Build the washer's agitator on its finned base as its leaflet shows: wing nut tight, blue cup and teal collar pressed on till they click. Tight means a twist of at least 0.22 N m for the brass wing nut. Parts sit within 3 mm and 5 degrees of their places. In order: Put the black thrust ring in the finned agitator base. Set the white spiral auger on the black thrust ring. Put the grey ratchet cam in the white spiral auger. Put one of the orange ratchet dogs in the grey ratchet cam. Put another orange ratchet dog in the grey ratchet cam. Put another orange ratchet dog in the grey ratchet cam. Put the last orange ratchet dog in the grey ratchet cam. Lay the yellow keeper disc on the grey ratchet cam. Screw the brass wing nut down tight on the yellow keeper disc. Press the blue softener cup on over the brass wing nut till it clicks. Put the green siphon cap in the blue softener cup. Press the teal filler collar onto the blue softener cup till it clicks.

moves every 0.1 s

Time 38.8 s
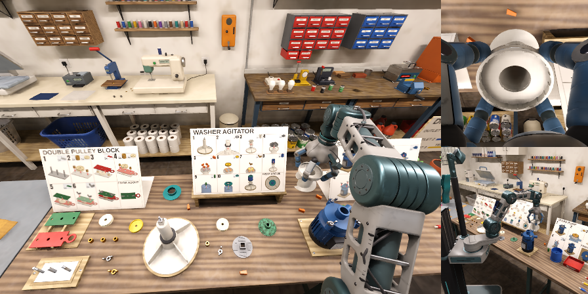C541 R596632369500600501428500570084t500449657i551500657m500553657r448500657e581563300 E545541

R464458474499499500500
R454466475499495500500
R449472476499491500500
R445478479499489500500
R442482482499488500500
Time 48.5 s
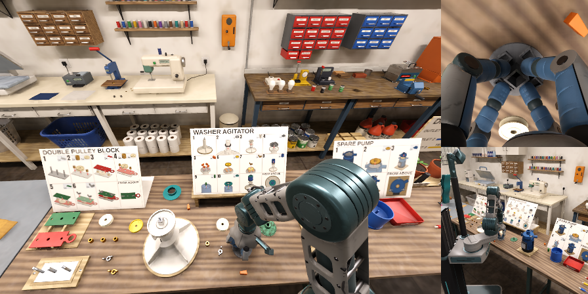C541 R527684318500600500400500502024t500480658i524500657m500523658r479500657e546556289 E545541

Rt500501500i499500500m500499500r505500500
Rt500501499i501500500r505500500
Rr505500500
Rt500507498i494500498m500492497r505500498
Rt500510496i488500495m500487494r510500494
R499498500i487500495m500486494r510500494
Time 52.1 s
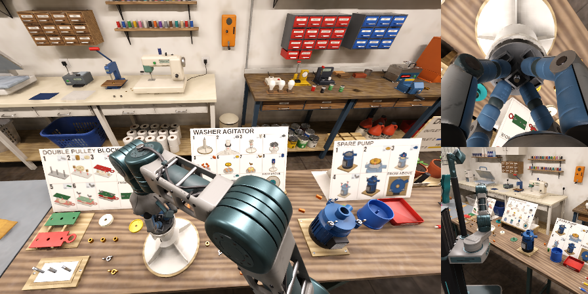C541 R455633320500600500400500495024t500481658i524500658m500523658r481500657e515557280 E545541

hold
hold
R500505500
R500509500
R500510500
R500507499
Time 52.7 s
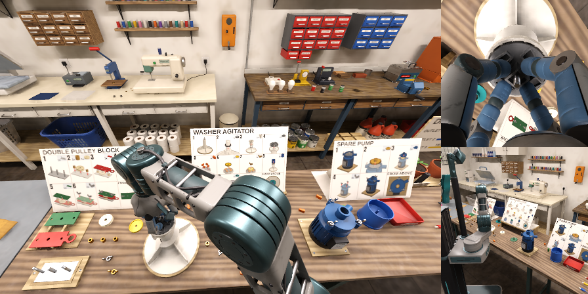C541 R455636320500600500400500494024t500481658i524500658m500523658r481500657e514558280 E545541

Rt500508496i488500495m500487494r509500495
Rt500499498i496500498m500497497r499500498
Rt500493499i503500499m500504499r492500500
Rt500492500i504500500m500505500r491500501
R500500500t500493500m500505500r492500501
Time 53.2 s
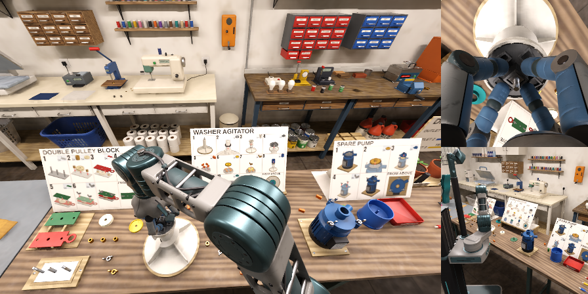C541 R455637320500600500400500494031t500475657i525500657m500525657r476500657e514558280 E545541

Rt500497500r496500500
Ri501500500m500501500r499500500
hold
hold
R500491501
R501482501
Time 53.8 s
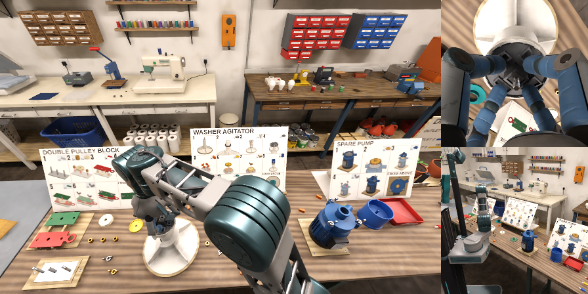C541 R455635320500600500400500495037t500472657i528500657m500528657r472500658e514557280 E545541

R501476501
R501476500
R500485500
hold
hold
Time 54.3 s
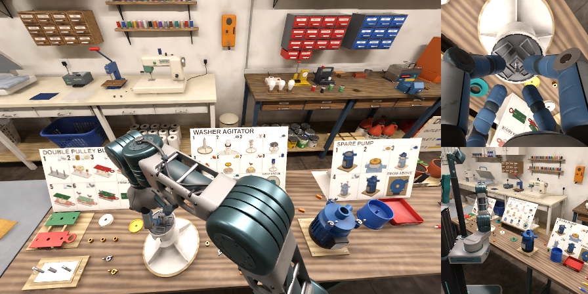C541 R455627320500600501400500494037t500472657i528500657m500528657r472500658e515557279 E545541

hold
Rr499500500
Rt500491503i513500504m500509503r487500504
Rt500469506i544500505m500530506r456500505
Rt500453504i573500495m500551503r427500495
Rt500446497i579500480m500554498r421500480
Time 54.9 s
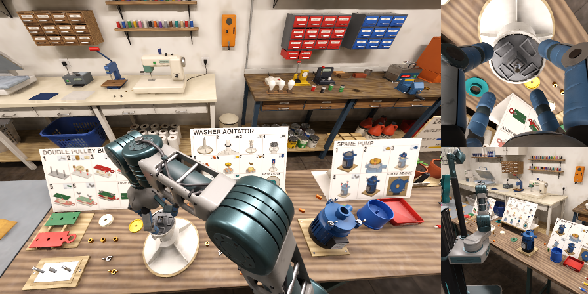C541 R455627320500600500400500494091t500444663i565500663m500553663r435500664e515557279 E545541

R500499500i557500476m500540494r443500476
Rt500481495
Ri514500489m500509497r488500491
Ri505500496r494500495
R502498499t500504500i503500498m500496500
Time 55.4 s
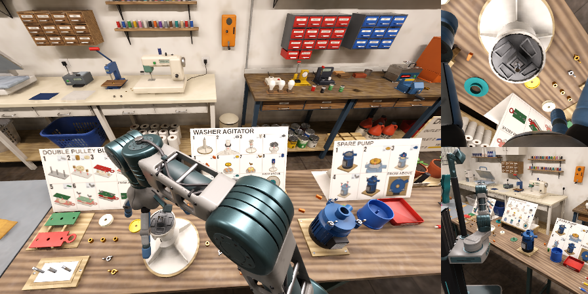C541 R455626320500600500400500495161t500407658i623500639m500593658r377500639e515557279 E545541

R510488496t500505500i501500499
R521479492t500510500m500490500
R537482486t500511500m500489500
R550494481t500511500m500489500
R555510481499500500500t500511499m500490499
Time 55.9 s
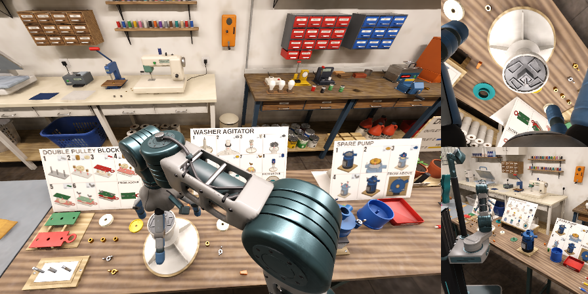C541 R470620315500600501400500495139t500421658i624500638m500580658r376500638e529551273 E545541

R553523482t500511499m500490499
R549533483t500511500m500490500
R547537484t500513500m500488500
R545539483t500513500m500488500
R544541483t500512500m500489500
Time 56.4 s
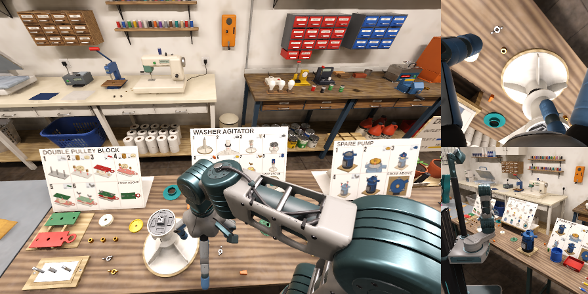C541 R496637306500600500400500494105t500440657i624500638m500564658r376500638e551549265 E545541

R544542484t500512500m500488500
R544543485t500512500m500488500
R544542485t500512500m500488500
R542541485t500512500m500488500e515500502
R531532489t500512500m500488500e511500507
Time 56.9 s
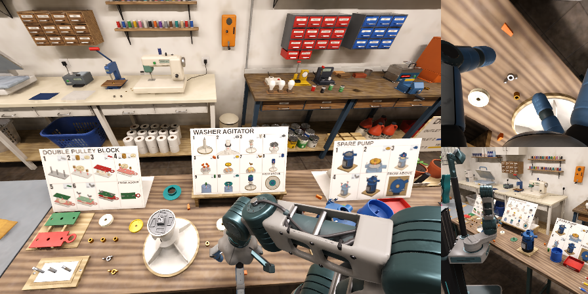C541 R519660298500600500400500494069t500459657i624500638m500547658r376500638e562548263 E545541

R515516495t500512500m500487500
R503503499t500505500m500487500
Rt500504500m500494500
Rm500494500
Rt500506498i499500501m500493497r501500501
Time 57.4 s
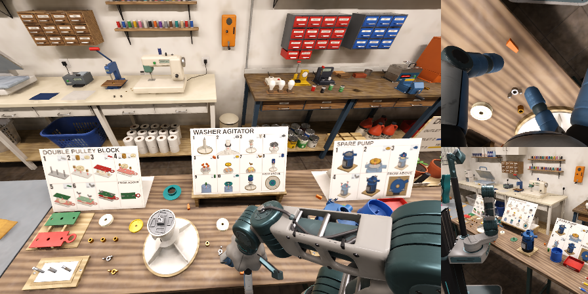C541 R523664296500600500400500494044t500470657i624500638m500532658r376500638e563549264 E545541

Rt500501499i499500500m500497499r501500500 B499500501
Rt500499500i500500499m500499500r501500500 B491500507
Rt500498501i501500499r499500499 B476500519
B462499532
Rr499500500 B453498540
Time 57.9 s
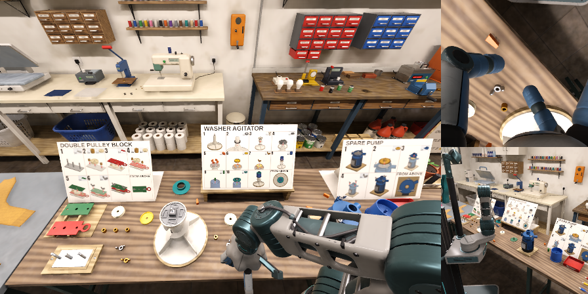C541 R522664296500600500400500494040t500470657i624500637m500529657r376500638e563549264 E545541

R499500499 B452498539
B459499531
B472499521
B487500510
hold
